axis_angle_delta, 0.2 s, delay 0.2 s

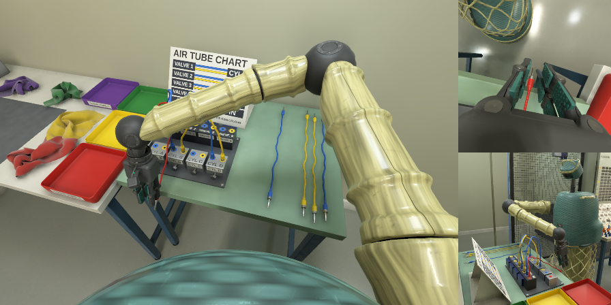R 455 260 862, -24 6 -97, 25 97 0, 24. Camera 128 1 1453, 65 1 -76, 2 -100 0

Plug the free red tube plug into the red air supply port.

position: -0.1 0.0 -1.3; rotation: -0.88 0.00 -0.48 0.1
